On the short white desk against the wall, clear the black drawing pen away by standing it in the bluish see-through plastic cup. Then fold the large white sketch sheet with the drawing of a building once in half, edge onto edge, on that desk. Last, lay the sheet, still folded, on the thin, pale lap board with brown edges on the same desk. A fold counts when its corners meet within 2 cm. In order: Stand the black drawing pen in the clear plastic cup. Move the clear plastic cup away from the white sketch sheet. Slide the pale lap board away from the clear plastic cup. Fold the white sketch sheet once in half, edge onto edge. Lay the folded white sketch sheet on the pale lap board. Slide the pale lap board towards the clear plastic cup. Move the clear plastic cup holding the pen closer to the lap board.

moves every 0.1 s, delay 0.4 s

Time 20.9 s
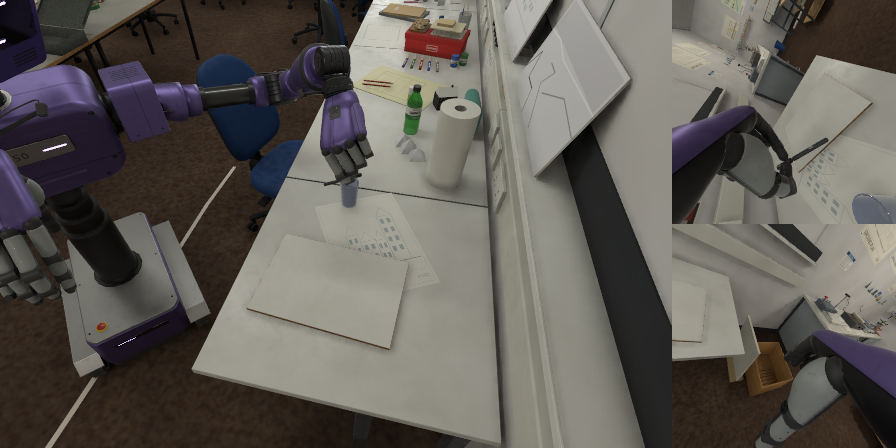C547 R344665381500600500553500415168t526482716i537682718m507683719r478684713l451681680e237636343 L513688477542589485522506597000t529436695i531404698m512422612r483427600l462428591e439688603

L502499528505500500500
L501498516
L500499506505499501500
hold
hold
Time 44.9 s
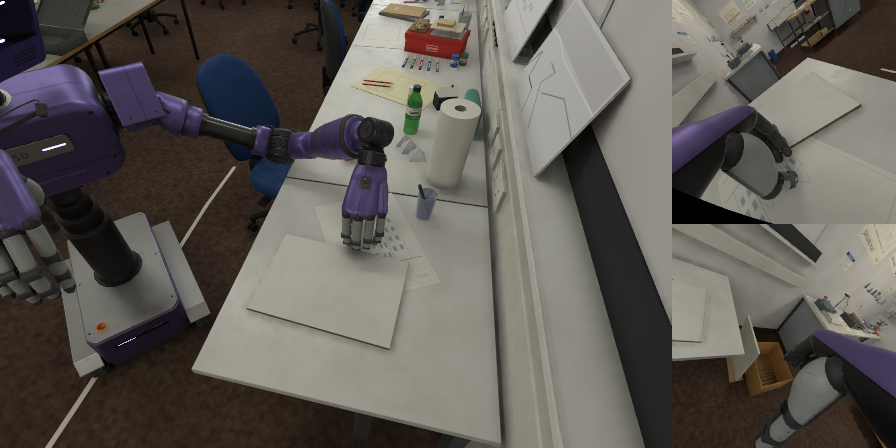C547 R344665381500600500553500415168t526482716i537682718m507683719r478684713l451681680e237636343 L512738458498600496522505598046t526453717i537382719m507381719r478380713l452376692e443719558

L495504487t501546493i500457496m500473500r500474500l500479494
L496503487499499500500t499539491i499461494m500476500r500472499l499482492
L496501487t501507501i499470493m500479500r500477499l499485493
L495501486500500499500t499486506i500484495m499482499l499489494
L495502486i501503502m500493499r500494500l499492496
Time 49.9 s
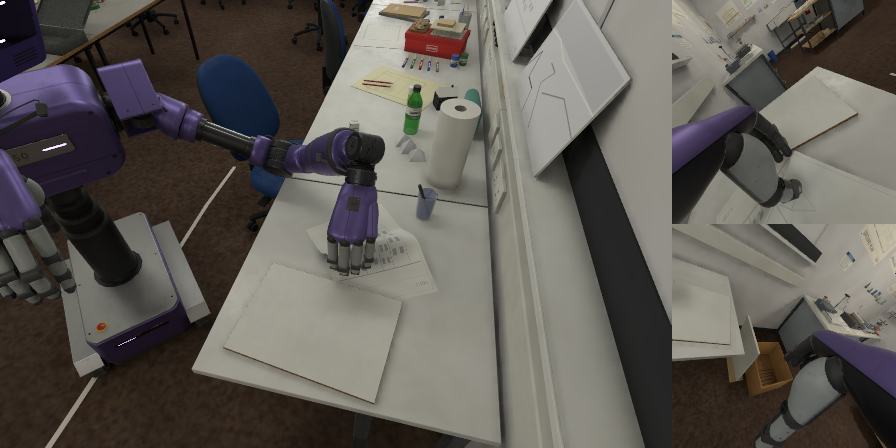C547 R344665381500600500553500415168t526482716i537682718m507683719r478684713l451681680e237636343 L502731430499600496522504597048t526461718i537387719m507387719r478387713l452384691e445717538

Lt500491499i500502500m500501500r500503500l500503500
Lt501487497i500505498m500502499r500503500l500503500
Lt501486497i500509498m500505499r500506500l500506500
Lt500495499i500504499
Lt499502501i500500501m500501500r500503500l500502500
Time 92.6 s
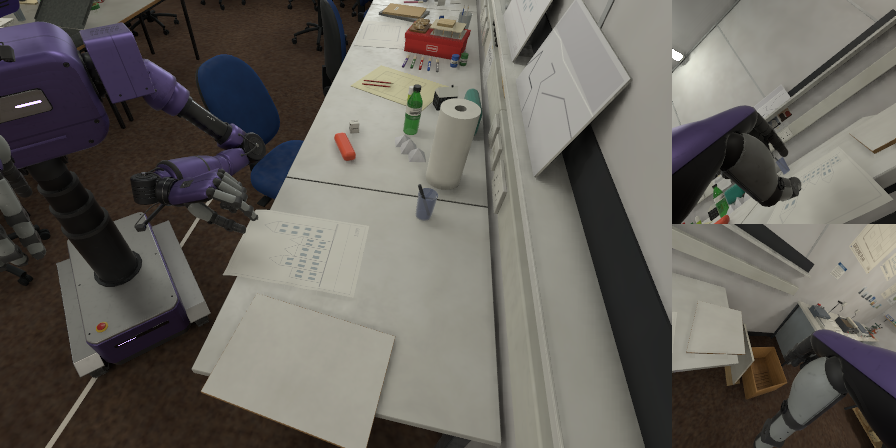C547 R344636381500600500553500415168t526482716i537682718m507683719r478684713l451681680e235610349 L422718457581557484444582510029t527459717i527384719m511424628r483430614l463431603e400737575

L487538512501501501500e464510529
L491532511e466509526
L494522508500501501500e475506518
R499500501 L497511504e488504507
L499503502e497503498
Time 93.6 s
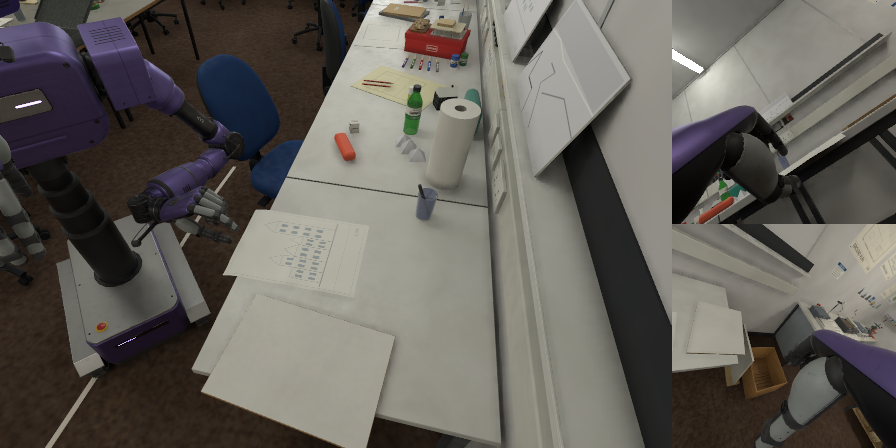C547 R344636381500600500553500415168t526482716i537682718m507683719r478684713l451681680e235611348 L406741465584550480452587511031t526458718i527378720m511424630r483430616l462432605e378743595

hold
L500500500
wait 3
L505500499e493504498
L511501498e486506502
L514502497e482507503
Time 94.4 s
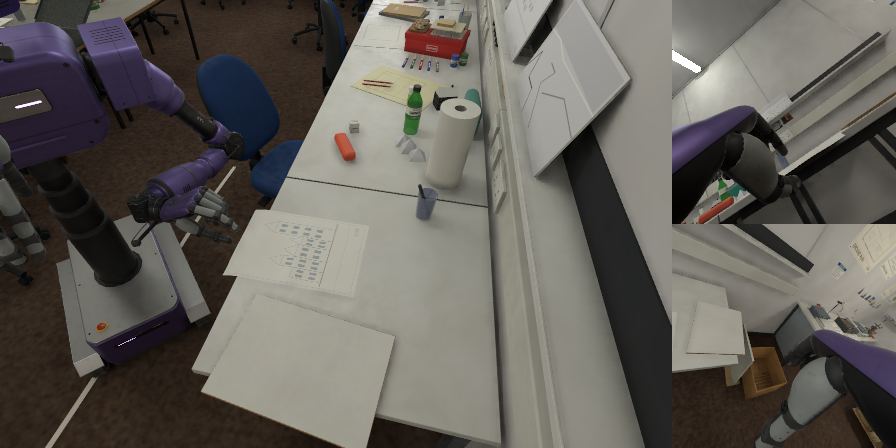C547 R344636381500600500553500415168t526482716i537682718m507683719r478684713l451681680e235611348 L407741464584550480451587511031t526458718i527378720m511424630r483430616l462432605e378744595

L513502496e483506502
L514502496499500499500e493503497
L515502497
L515501496
L513500496
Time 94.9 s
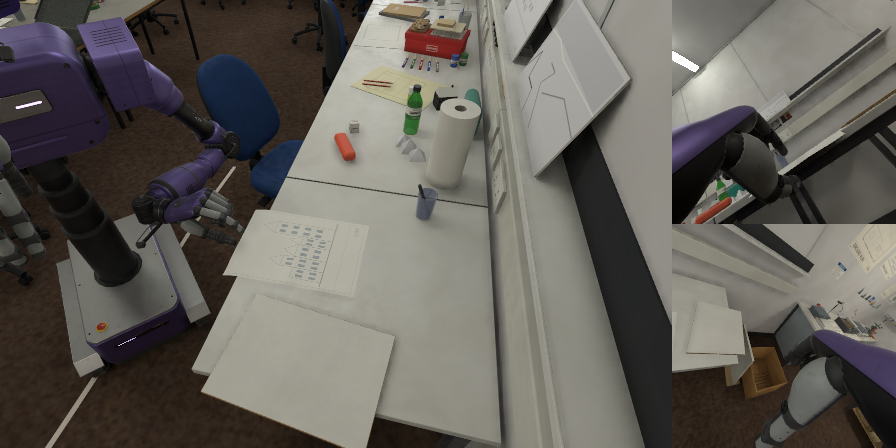C547 R344636381500600500553500415168t526482716i537682718m507683719r478684713l451681680e235611348 L412742462584551481450586512031t526459718i527378720m511424630r483430616l462432605e371745598

L507500498
hold
hold
hold
Lt500494500i499504500
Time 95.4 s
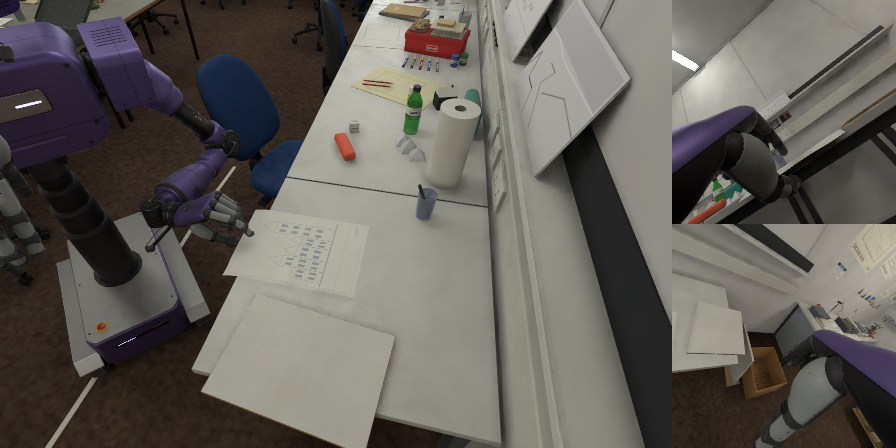C547 R344636381500600500553500415168t526482716i537682718m507683719r478684713l451681680e235611348 L420744460584550481451586511031t526458718i527378720m511424630r483430616l462432605e373744597

Lt500493500i499505500
Lt500493500i500506500
Lt500494500i500506500
Lt500495500i500506500
Lt500495500i500506500
Lt500495500i500507500
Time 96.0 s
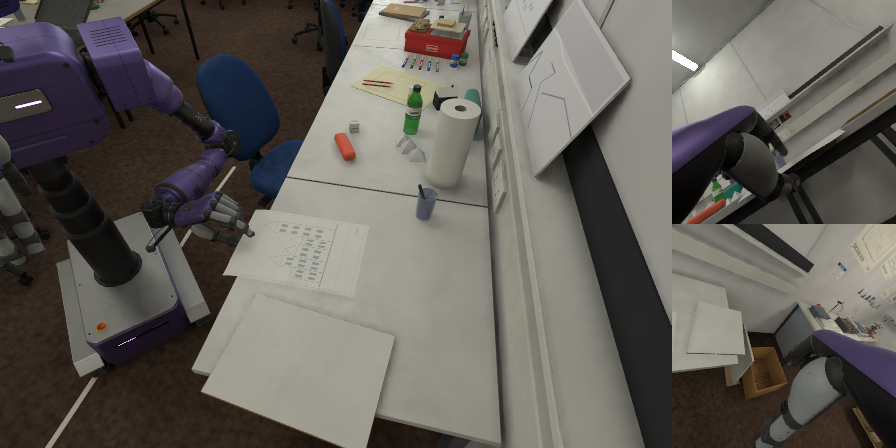C547 R344636381500600500553500415168t526482716i537682718m507683719r478684713l451681680e235611348 L419744460584550481451587511024t526453718i526381720m511424629r483430616l462432605e373744597

Lt500495500i501507500
Lt500495500i501507500
Lt500495500i501507500
Lt499495500i500506500
Lt499495500i500507500
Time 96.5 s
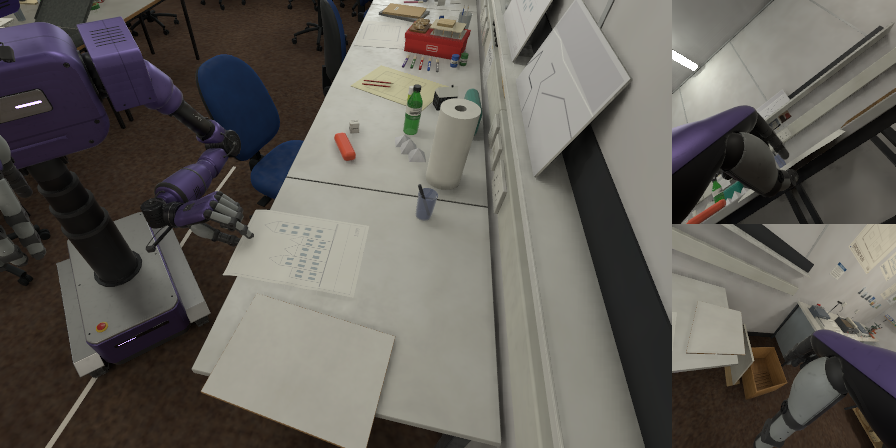C547 R344636381500600500553500415168t526482716i537682718m507683719r478684713l451681680e235611348 L419744460584550481451587511010t527444718i527391720m511424629r483430616l462432605e373744597

Lt500494500i501507500
Lt500494500i501507500
Lt500494499i501507499
Lt500494500i501507499
Lt500494499
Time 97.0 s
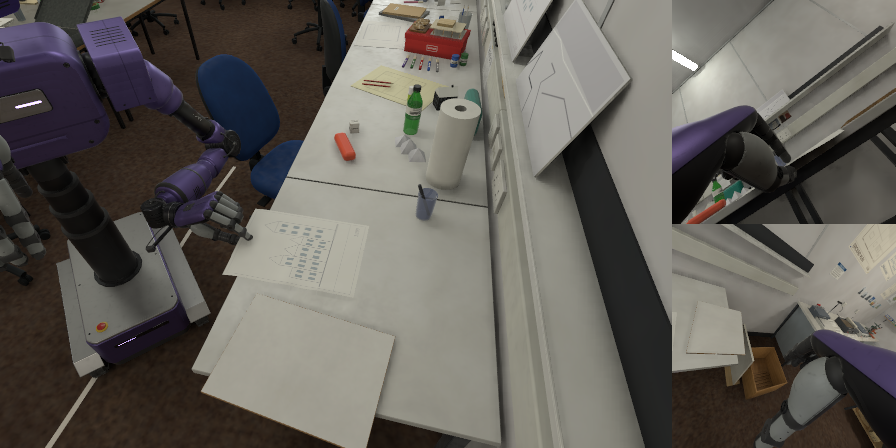C547 R344636381500600500553500415168t526482716i537682718m507683719r478684713l451681680e235611348 L419744460584550481451587511000t526436718i528402720m511424630r483430616l462432605e373744597

Lt500496498l501499499
Lt501492497i502511497m500500497r500500496l501499497
Lt501489496i502513496m500501494r500500495l501499495
Lr500500495
Lm500500494r500500495l501499496
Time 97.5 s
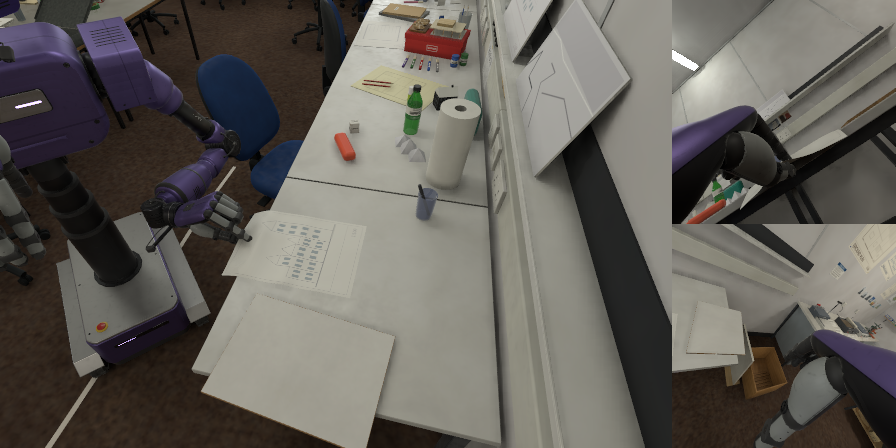C547 R344636381500600500553500415168t526482716i537682718m507683719r478684713l451681680e235611348 L419744460584550481451587511000t526432719i529406721m511424630r483430616l462432605e373744597

Lm500500494r499499495l501499496
Lm500500495r499499495l501499496
Lm500500495r500499495l500499496
Lm500500495r500499495l500499496
Lm500500495r500499495l500499496
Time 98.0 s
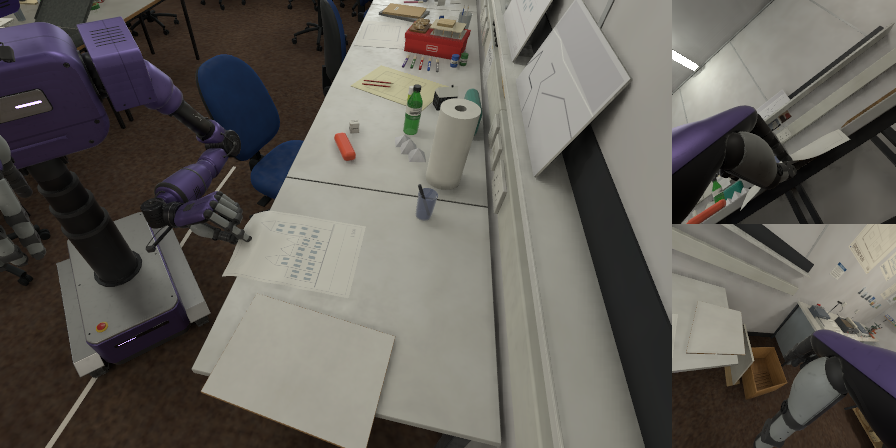C547 R344636381500600500553500415168t526482716i537682718m507683719r478684713l451681680e235611348 L419744460584550481451587511000t527433718i529408720m511424621r483430608l463430598e373744597

Lm500499496r499498496l500499496
Lm500498497l500499497
Lm500498498r499497498l500499499
Lm500498498
Lr500498499
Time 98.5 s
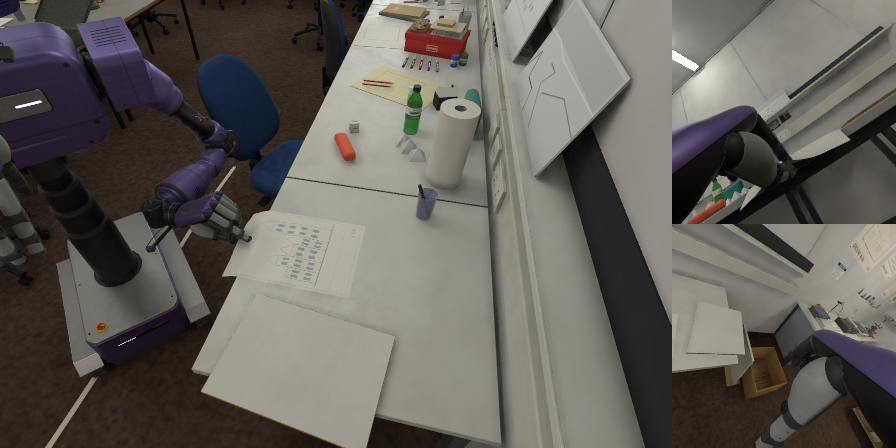C547 R344636381500600500553500415168t526482716i537682718m507683719r478684713l451681680e235611348 L419744460584550481451587511000t527433718i529408720m511424613r483428600l462428591e373744597

hold
Ll501500500
hold
hold
hold
hold
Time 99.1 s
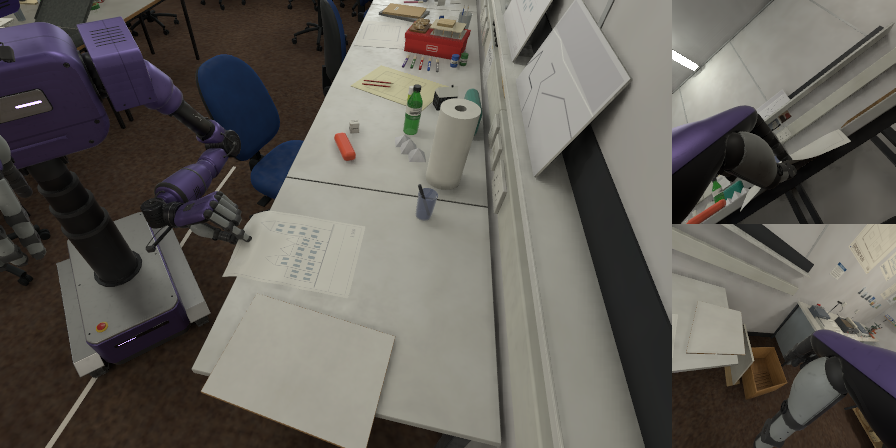C547 R344636381500600500553500415168t526482716i537682718m507683719r478684713l451681680e235611348 L419744460584550481451587511000t527434718i529408720m511421609r483425598l461427589e373744597

hold
hold
Lt500487497
hold
hold
hold
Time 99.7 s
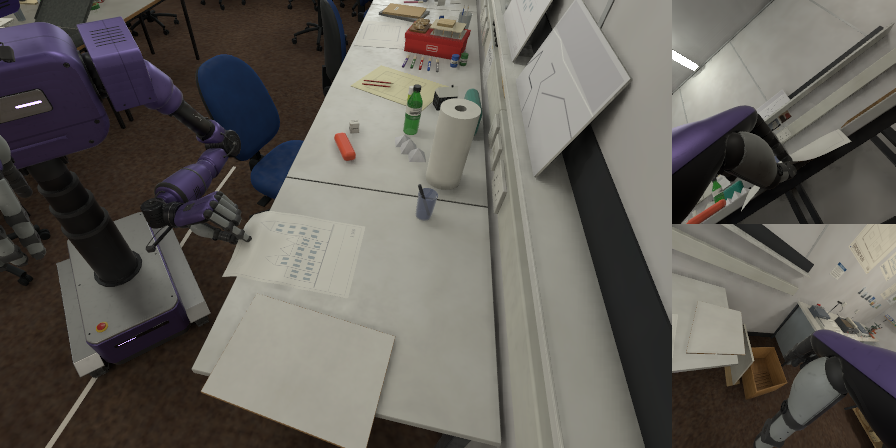C547 R344636381500600500553500415168t526482716i537682718m507683719r478684713l451681680e235611348 L419744460584550481451587511000t527434718i529408720m511421609r483425598l461427589e373744597

hold
hold
hold
hold
hold
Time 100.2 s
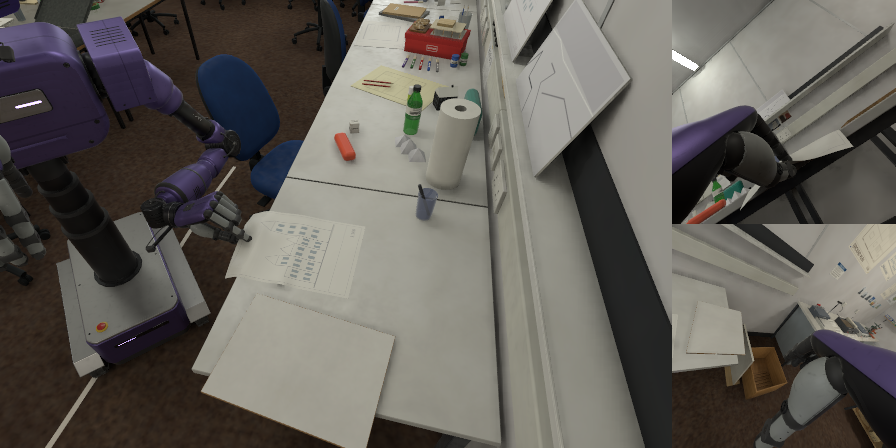C547 R344636381500600500553500415168t526482716i537682718m507683719r478684713l451681680e235611348 L419744460584550481451587511000t527433719i529407721m511421609r483425598l461427589e373744597

hold
hold
hold
hold
hold
hold
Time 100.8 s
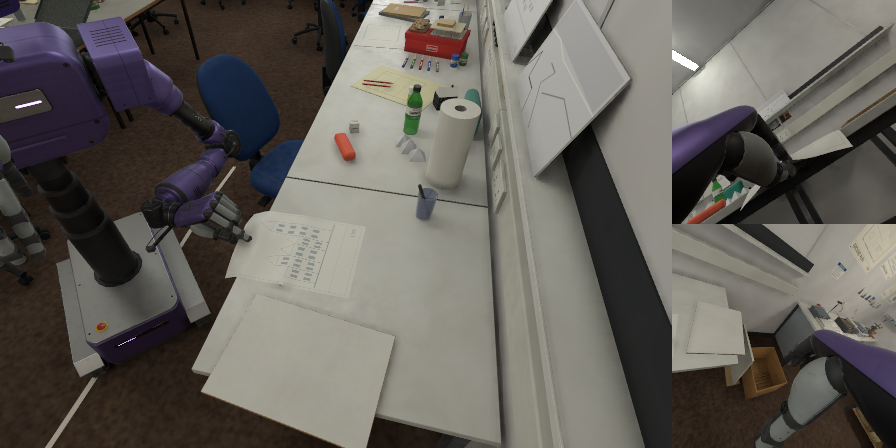C547 R344636381500600500553500415168t526482716i537682718m507683719r478684713l451681680e235611348 L419744460584550481451587511000t527433719i529407721m511421609r483425598l461427589e373744597

hold
hold
hold
hold
hold
hold
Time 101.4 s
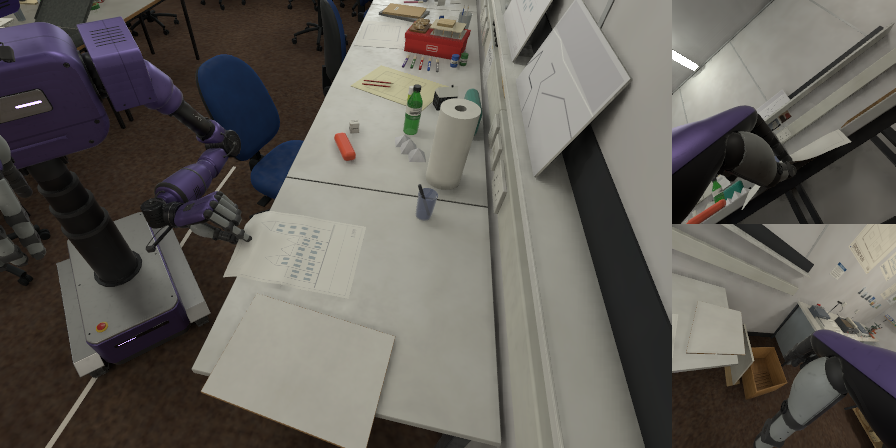C547 R344636381500600500553500415168t526482716i537682718m507683719r478684713l451681680e235611348 L419744460584550481451587511000t527433719i529407721m511421609r483425598l461427589e373744597

hold
hold
hold
hold
hold
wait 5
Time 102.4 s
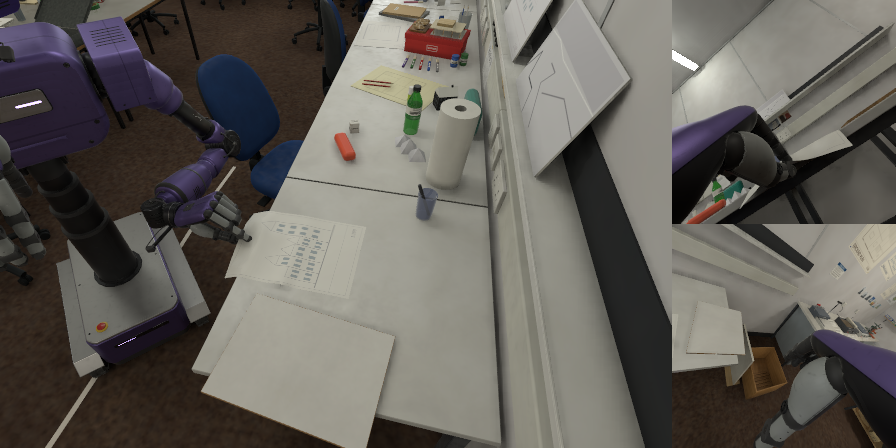C547 R344636381500600500553500415168t526482716i537682718m507683719r478684713l451681680e235611348 L419744460584550481451587511000t527433719i529407721m511421609r483425598l461427589e373744597

hold
hold
hold
hold
hold
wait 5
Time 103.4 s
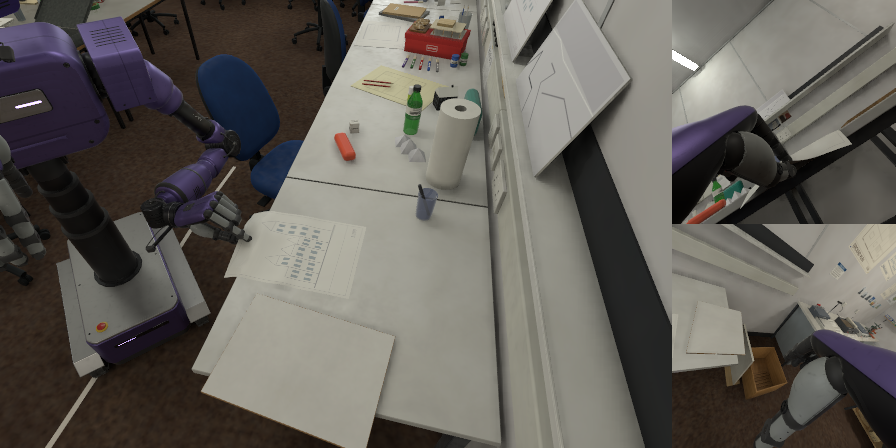C547 R344636381500600500553500415168t526482716i537682718m507683719r478684713l451681680e235611348 L419744460584550481451587511000t527433719i529407721m511421609r483425598l461427589e373744597

hold
hold
hold
hold
hold
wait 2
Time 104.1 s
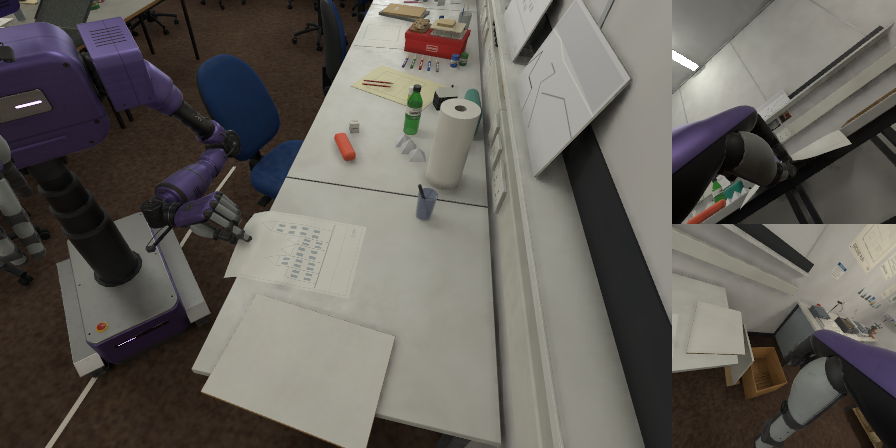C547 R344636381500600500553500415168t526482716i537682718m507683719r478684713l451681680e235611348 L419744460584550481451587511000t527433719i529407721m511421609r483425598l461427589e373744597

hold
hold
hold
hold
hold
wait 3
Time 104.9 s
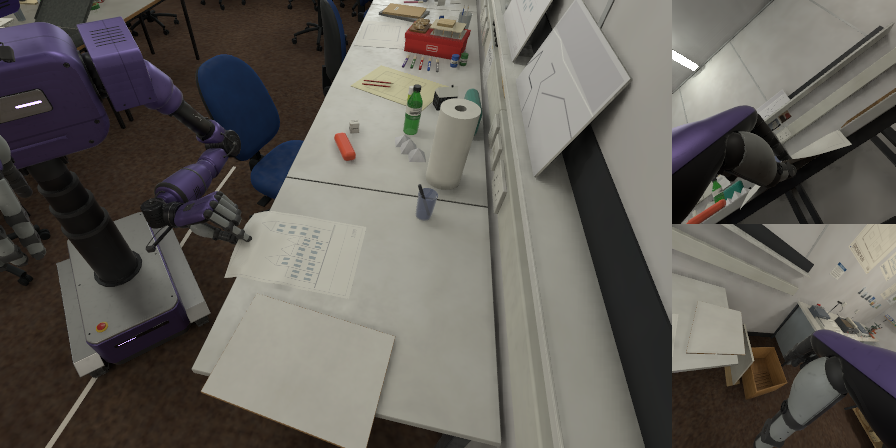C547 R344636381500600500553500415168t526482716i537682718m507683719r478684713l451681680e235611348 L419744460584550481451587511000t527433719i529407721m511421609r483425598l461427589e373744597

hold
hold
hold
hold
hold
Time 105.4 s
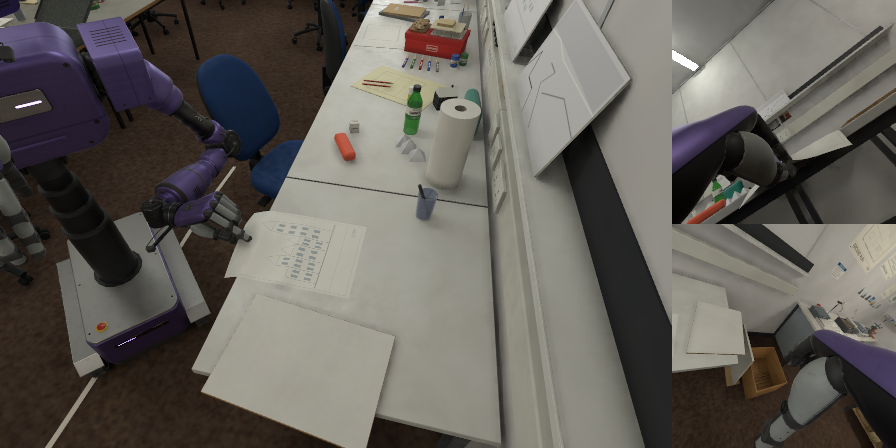C547 R344636381500600500553500415168t526482716i537682718m507683719r478684713l451681680e235611348 L419744460584550481451587511000t527433719i529407721m511421609r483425598l461427589e373744597

hold
hold
hold
hold
hold
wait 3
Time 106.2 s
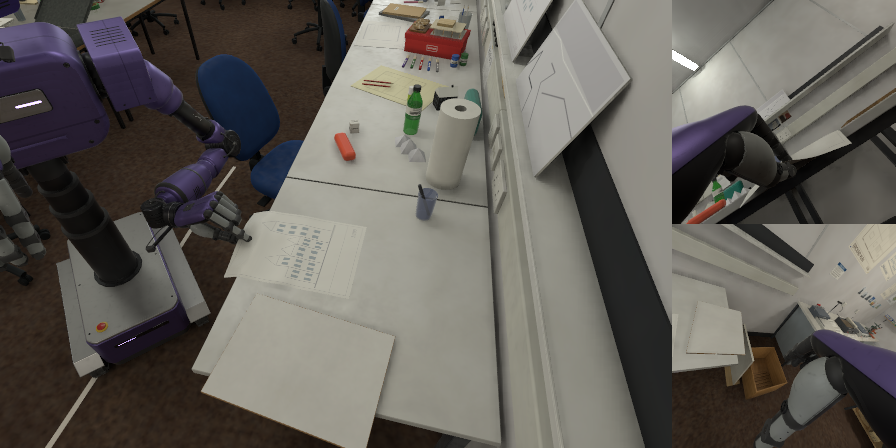C547 R344636381500600500553500415168t526482716i537682718m507683719r478684713l451681680e235611348 L419744460584550481451587511000t527433719i529407721m511421609r483425598l461427589e373744597

hold
hold
hold
hold
hold
hold
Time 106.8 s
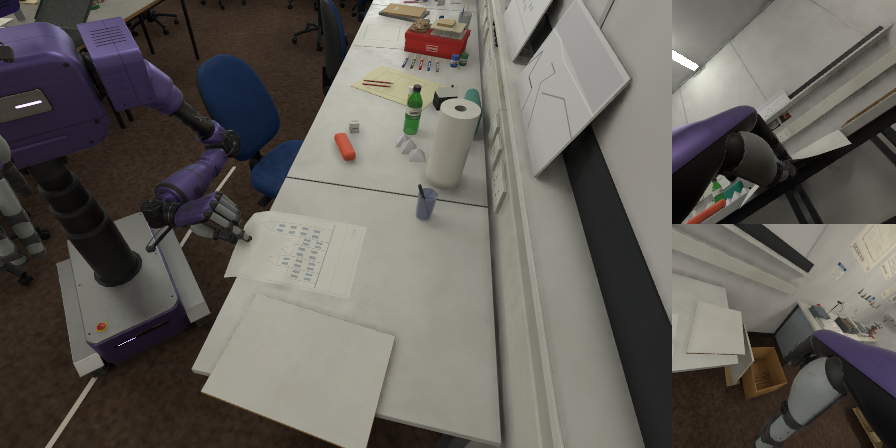C547 R344636381500600500553500415168t526482716i537682718m507683719r478684713l451681680e235611348 L419744460584550481451587511000t527433719i529407721m511421609r483425598l461427589e373744597

hold
hold
hold
hold
hold
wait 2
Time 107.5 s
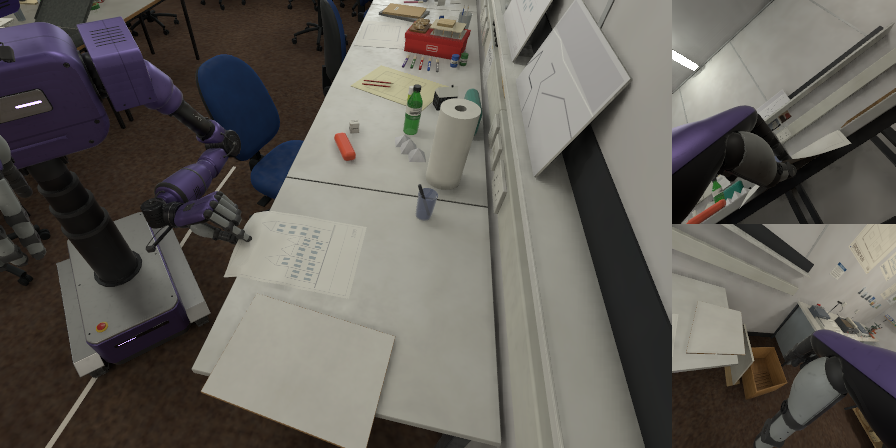C547 R344636381500600500553500415168t526482716i537682718m507683719r478684713l451681680e235611348 L419744460584550481451587511000t527433719i529407721m511421609r483425598l461427589e373744597

hold
hold
hold
hold
hold
hold
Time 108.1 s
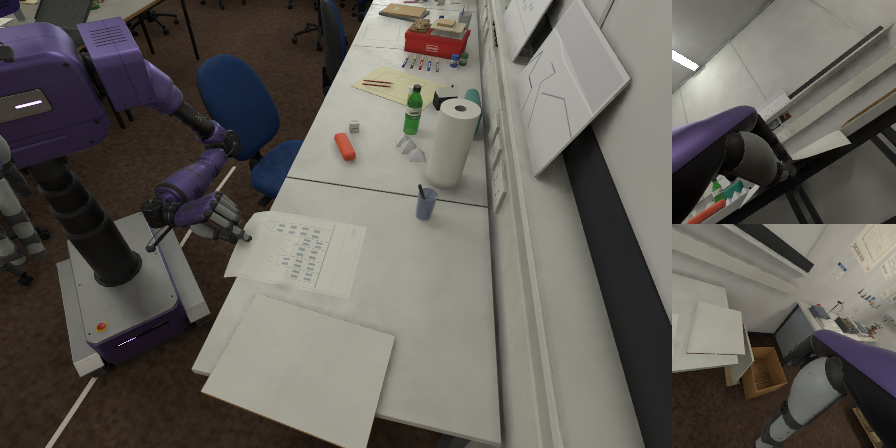C547 R344636381500600500553500415168t526482716i537682718m507683719r478684713l451681680e235611348 L419744460584550481451587511000t527433719i529407721m511421609r483425598l461427589e373744597

hold
hold
hold
hold
hold
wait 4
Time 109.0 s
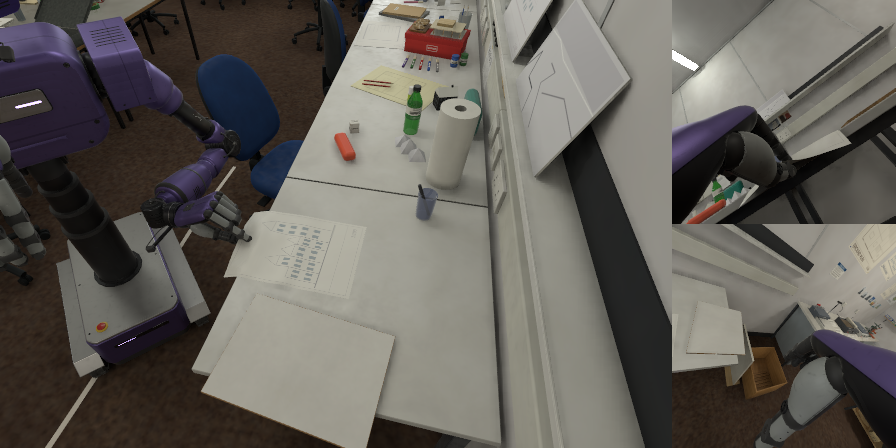C547 R344636381500600500553500415168t526482716i537682718m507683719r478684713l451681680e235611348 L419744460584550481451587511000t527433719i529407721m511421609r483425598l461427589e373744597

hold
hold
hold
hold
hold
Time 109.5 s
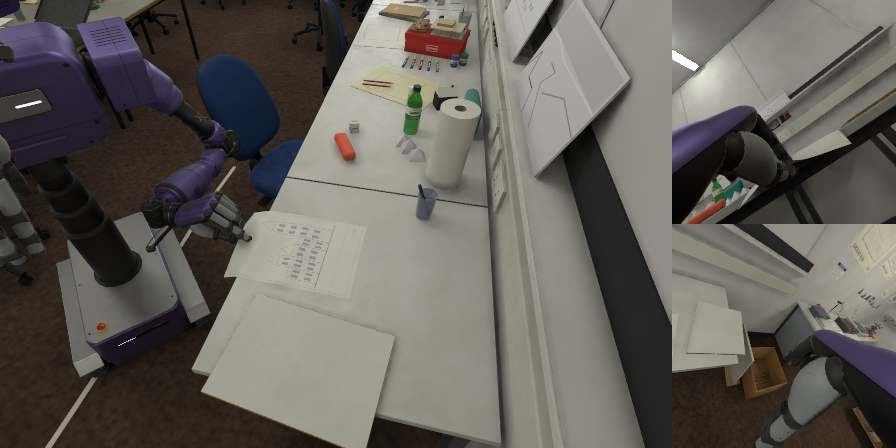C547 R344636381500600500553500415168t526482716i537682718m507683719r478684713l451681680e235611348 L419744460584550481451587511000t527433719i529407721m511421609r483425598l461427589e373744597

hold
hold
hold
hold
hold
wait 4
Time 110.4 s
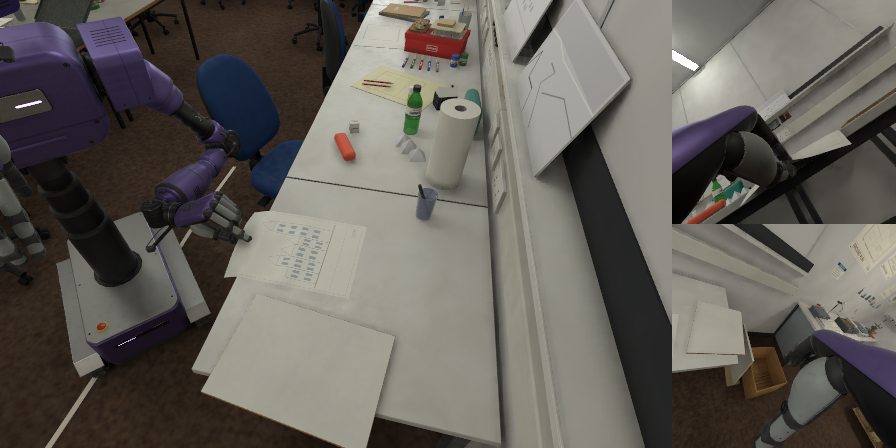C547 R344636381500600500553500415168t526482716i537682718m507683719r478684713l451681680e235611348 L419744460584550481451587511000t527433719i529407721m511421609r483425598l461427589e373744597

hold
hold
hold
hold
hold
hold
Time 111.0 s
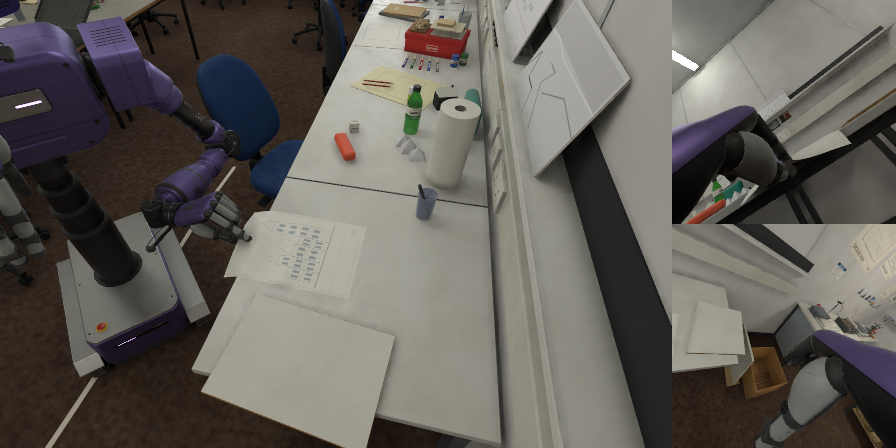C547 R344636381500600500553500415168t526482716i537682718m507683719r478684713l451681680e235611348 L419744460584550481451587511000t527433719i529407721m511421609r483425598l461427589e373744597

hold
hold
hold
hold
hold
hold
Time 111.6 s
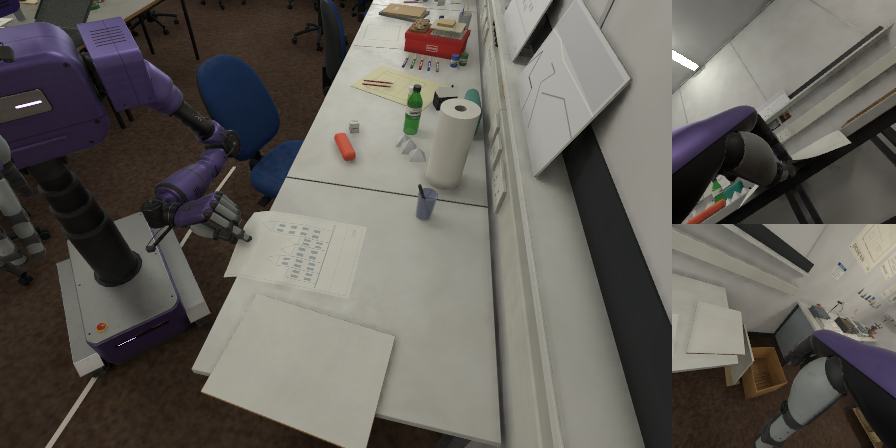C547 R344636381500600500553500415168t526482716i537682718m507683719r478684713l451681680e235611348 L419744460584550481451587511000t527433719i529407721m511421609r483425598l461427589e373744597

hold
hold
hold
hold
hold
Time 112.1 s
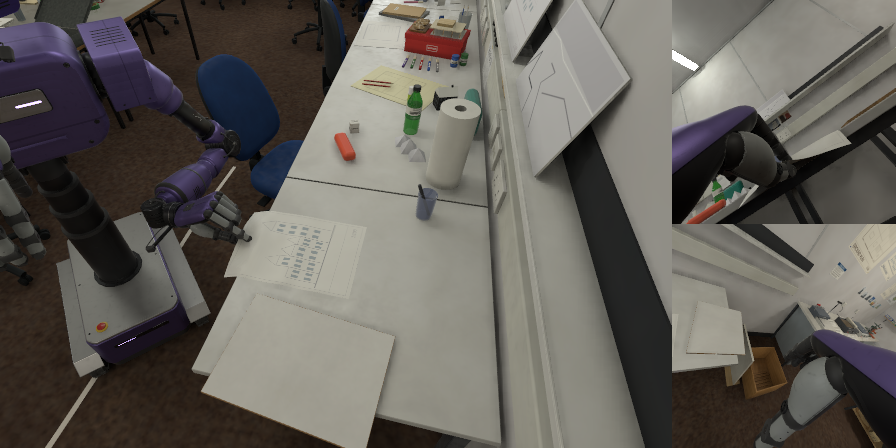C547 R344636381500600500553500415168t526482716i537682718m507683719r478684713l451681680e235611348 L419744460584550481451587511000t527433719i529407721m511421609r483425598l461427589e373744597

hold
hold
hold
hold
hold
hold
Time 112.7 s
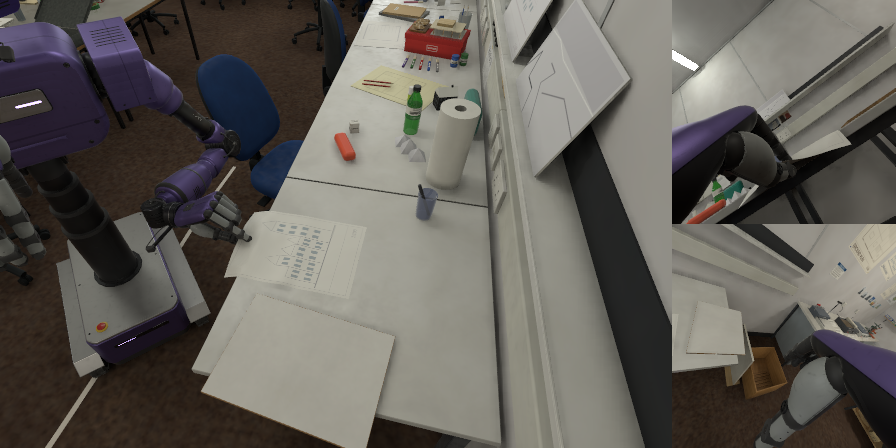C547 R344636381500600500553500415168t526482716i537682718m507683719r478684713l451681680e235611348 L419744460584550481451587511000t527433719i529407721m511421609r483425598l461427589e373744597

hold
hold
hold
hold
hold
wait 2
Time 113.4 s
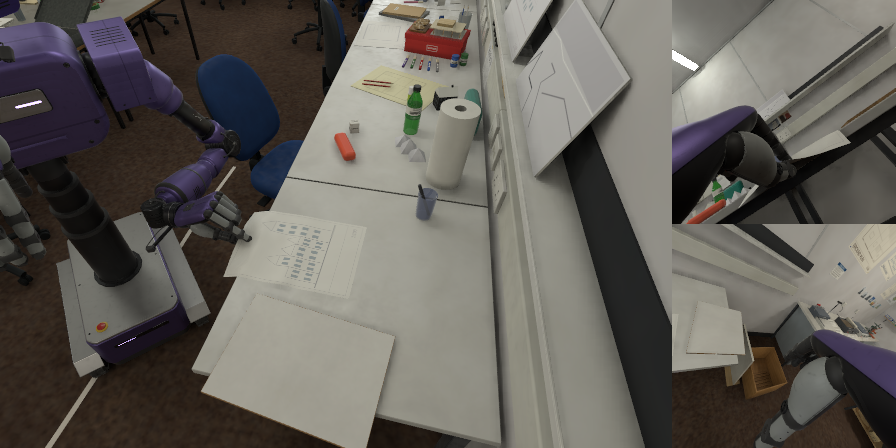C547 R344636381500600500553500415168t526482716i537682718m507683719r478684713l451681680e235611348 L419744460584550481451587511000t527433719i529407721m511421609r483425598l461427589e373744597

hold
hold
hold
hold
hold
hold
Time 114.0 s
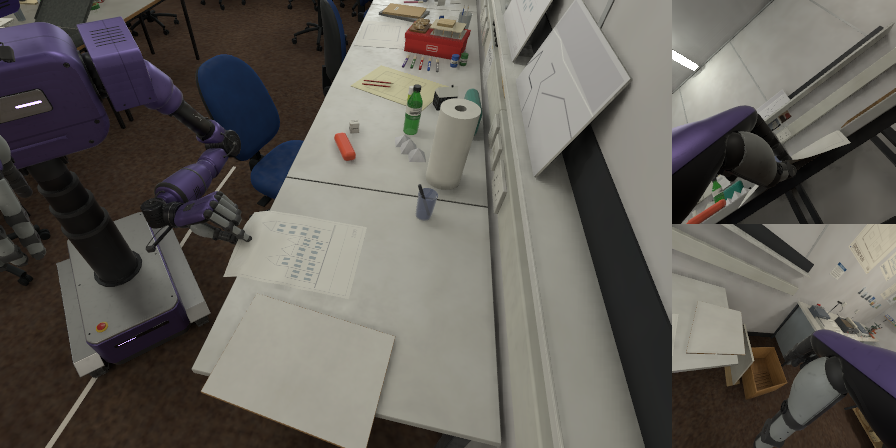C547 R344636381500600500553500415168t526482716i537682718m507683719r478684713l451681680e235611348 L419744460584550481451587511000t527433719i529407721m511421609r483425598l461427589e373744597

hold
hold
hold
hold
hold
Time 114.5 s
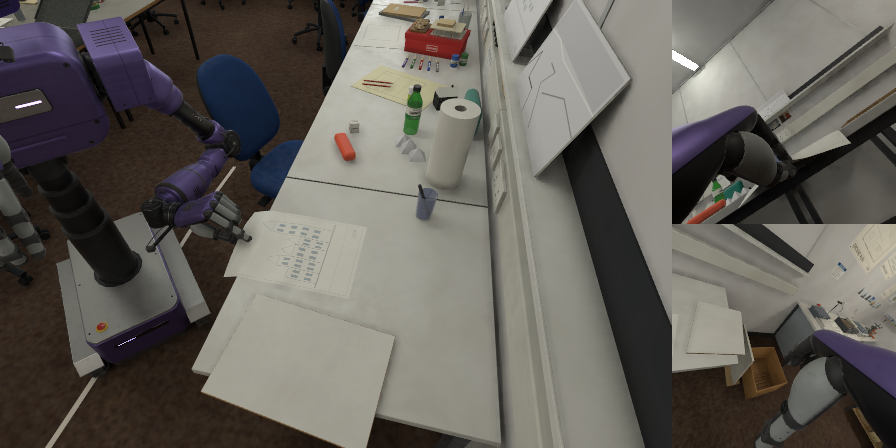C547 R344636381500600500553500415168t526482716i537682718m507683719r478684713l451681680e235611348 L419744460584550481451587511000t527433719i529407721m511421609r483425598l461427589e373744597

hold
hold
hold
hold
hold
hold
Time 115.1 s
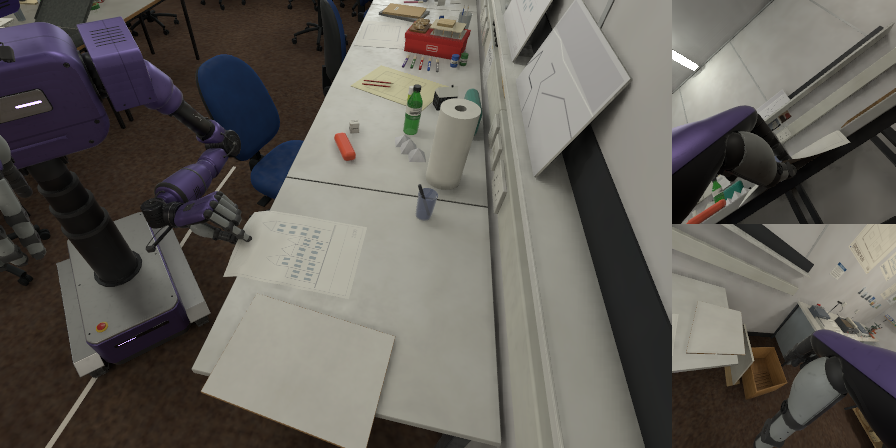C547 R344636381500600500553500415168t526482716i537682718m507683719r478684713l451681680e235611348 L419744460584550481451587511000t527433719i529407721m511421609r483425598l461427589e373744597

hold
hold
hold
hold
hold
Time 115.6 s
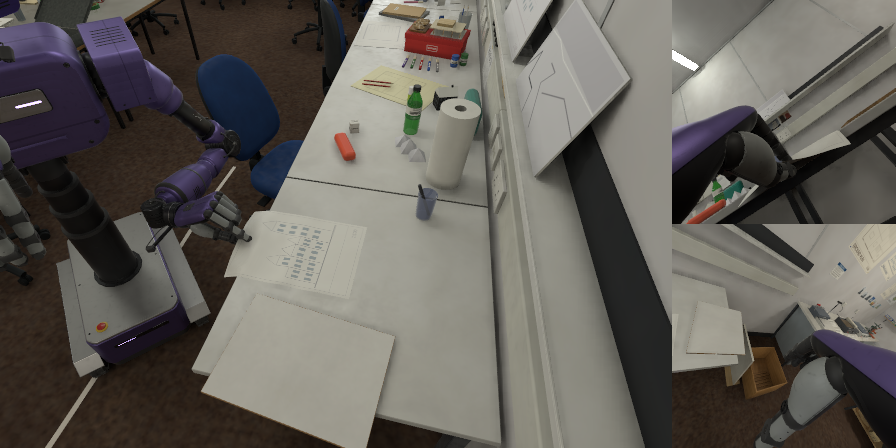C547 R344636381500600500553500415168t526482716i537682718m507683719r478684713l451681680e235611348 L419744460584550481451587511000t527433719i529407721m511421609r483425598l461427589e373744597

hold
hold
hold
hold
hold
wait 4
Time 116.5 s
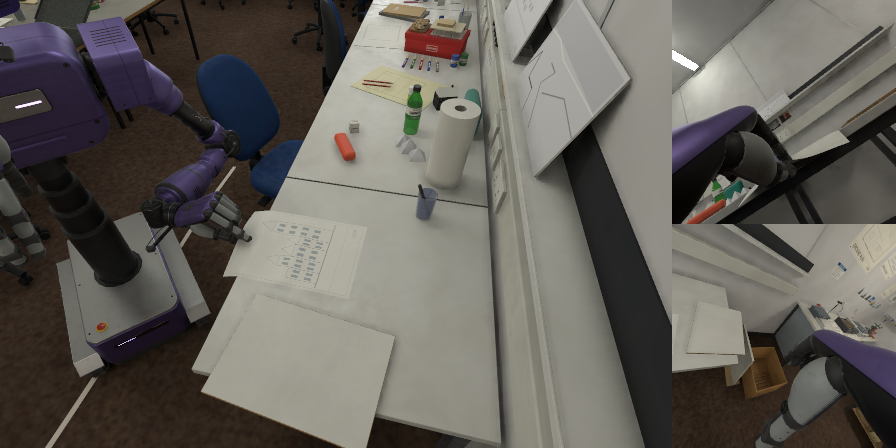C547 R344636381500600500553500415168t526482716i537682718m507683719r478684713l451681680e235611348 L419744460584550481451587511000t526433719i529407721m511421609r483425598l461427589e373744597

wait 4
L501491500
L503482499500499500500
L506477498
L507477496501498500500e507505482
L509473493500498499500e508506475
L511469489500498499500e507508470
L514468486499497499500e507509466
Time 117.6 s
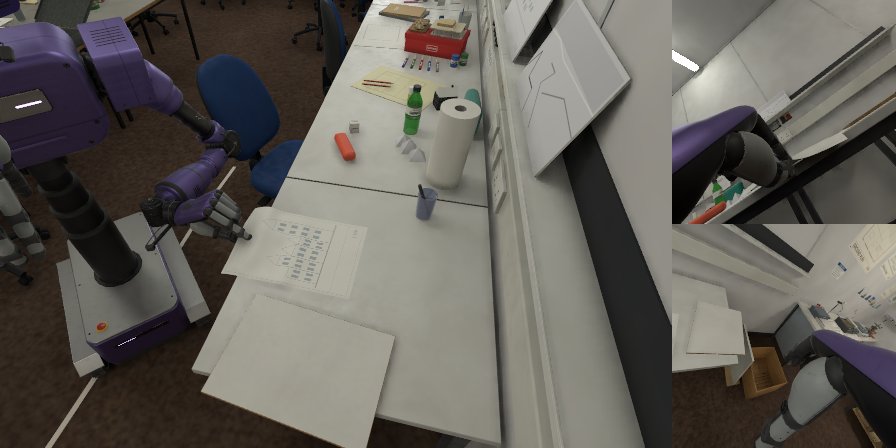C547 R344636381500600500553500415168t526482716i537682718m507683719r478684713l451681680e235611348 L421739460584550481451586510000t526432719i529407721m511421609r483425598l461427589e374745596

L515468485499497500500e508508463
L517467486499498500500
L517466486500498500500
L516467486499499501500
L514467487499499502500e512501461
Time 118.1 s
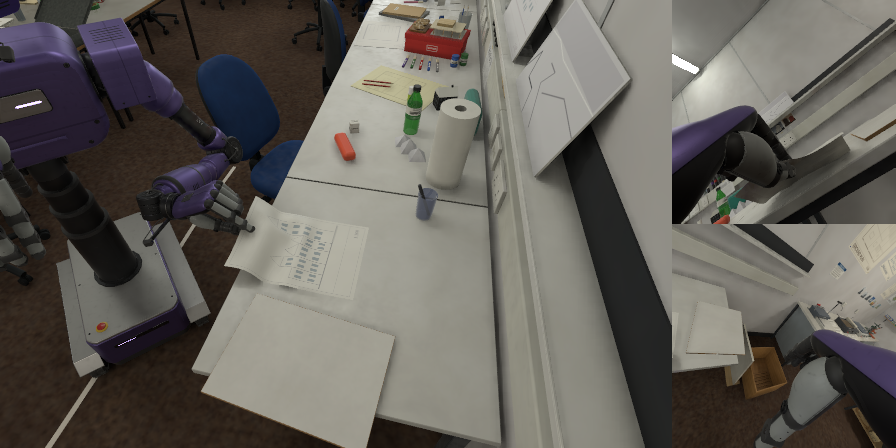C547 R344636381500600500553500415168t526482716i537682718m507683719r478684713l451681680e235610348 L427724455585551486450586509000t526432719i529407721m511421609r483425598l461427589e377748582

L514466488499499503500e514500459
L514465488500499503500e513498458
L514465488500500503500e504501456
L513465489499500504500e491505453
L511465490499500504500e492503450
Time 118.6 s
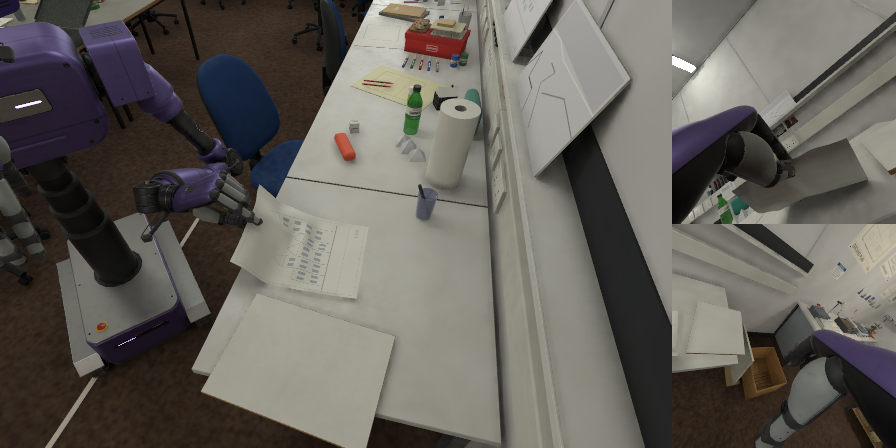C547 R344636381500600500553500415168t526482716i537682718m507683719r478684713l451681680e235611348 L436707447583555490446584507000t525432719i529408721m511421609r483425598l461427589e382750563

L509462491499500504500e500496450
L506461493500500504500e491496445
L504459495500500504500e479497438
L502459497499500505500e487491439
L501459499499500505500e503481445
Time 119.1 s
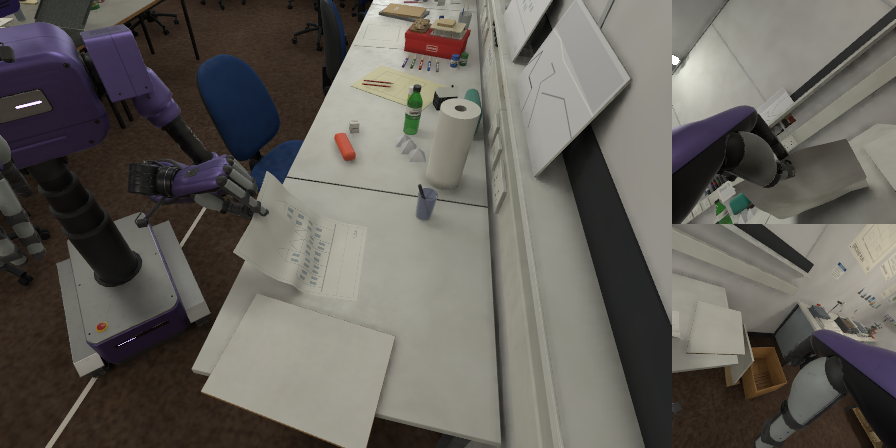C547 R344636380500600500553500415168t526482716i537682718m507683719r478684713l451681680e235611348 L443690441577564492437577508000t525432719i529408720m511421609r483425598l461427589e381750536

L499460502500501505500e511475449
L494460504500501505500e501474445
L488462504500501506500e496472445
L483466503500500506500e499468450
L480470505501499506500e497469455
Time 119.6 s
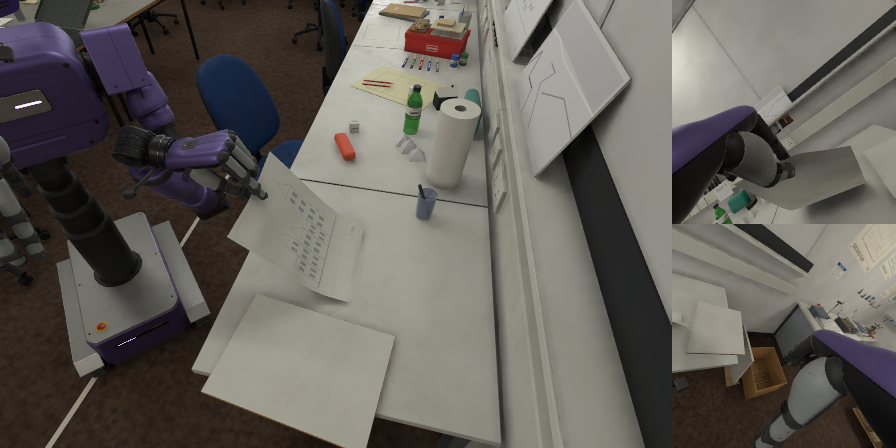C547 R344636381500600500553500415168t526482716i537682718m507683719r478684713l451681680e235611348 L445669439568573493428568509000t525432719i529408720m511421609r483425598l461427589e379742503

L477475505501500506500e478474452
L472480506501500506500e458481452
L468485507501499505500e448485458
L467488508501498504500e448487466
L468490507502499504500e452488472
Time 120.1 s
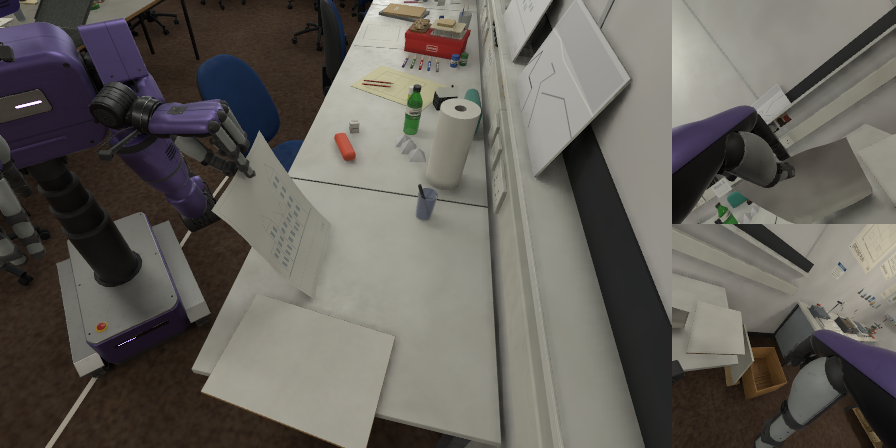C547 R344636381500600500553500415168t526482716i537682718m507683719r478684713l451681680e235611348 L438654440559580492421560511000t524432719i529408720m511421609r483425598l461427589e379728480

L472492506502499504500e459489478
L478493505502499503500e468491485
L487496504e481497493
Le493503501
hold
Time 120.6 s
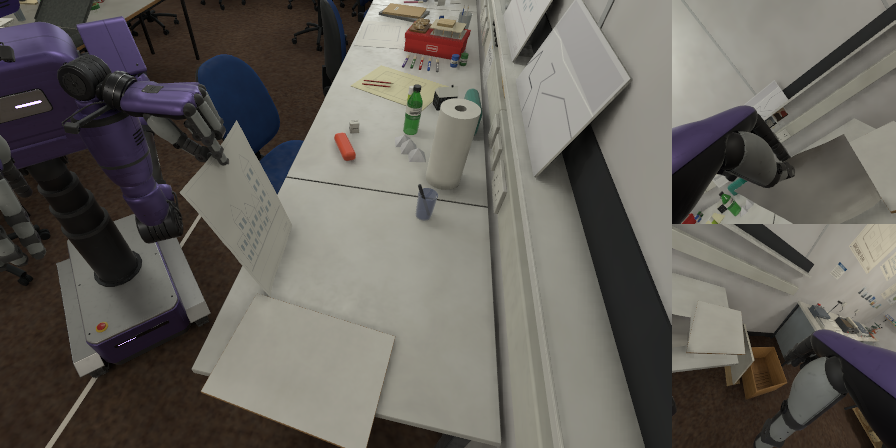C547 R344636381500600500553500415168t526482716i537682718m507683719r478684713l451681680e235610348 L420646443550586492415551512000t524432718i529408720m511421609r483425598l461427589e352714453

hold
hold
hold
L499498501
hold
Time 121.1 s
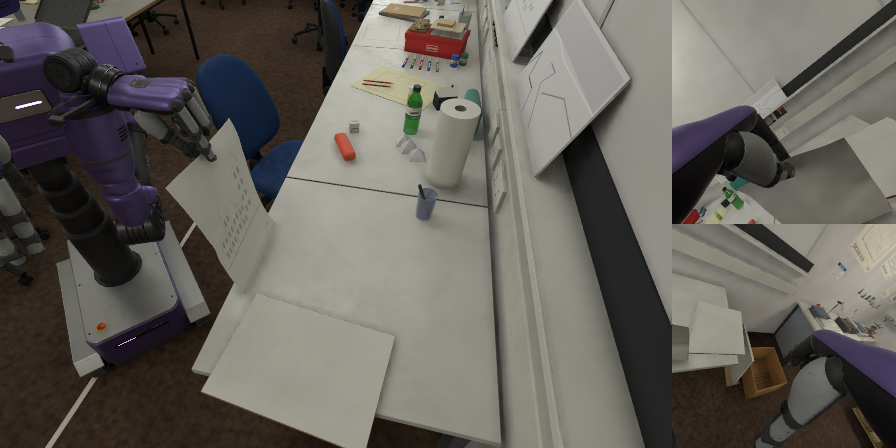C547 R344636381500600500553500415168t526482716i537682718m507683719r478684713l451681680e235611348 L416645444548587493414549512000t524432718i529408720m511421609r483425598l461427589e347712451

L498498502
L499498502
hold
hold
hold
